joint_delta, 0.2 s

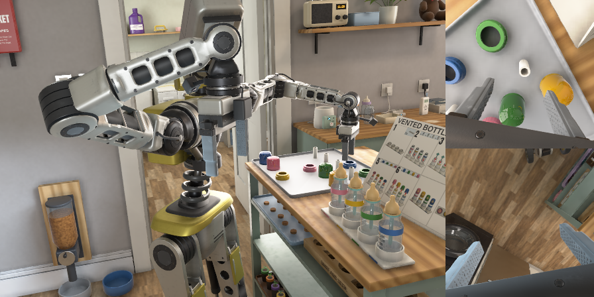R joints -3 112 34 113 -57 107 -145, 304 -353 367, 0 0 -100, 0 100 0, 110. L joints 64 94 -74 92 -88 80 -6, 334 549 105, 0 -1 -100, -7 -100 1, 72. Torso joints 487. Base. Camera 647 -977 598, -47 83 -28, 88 48 -6

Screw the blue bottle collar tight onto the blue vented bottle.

R500501500500500500500500 L479487491389515474477500 B500500500
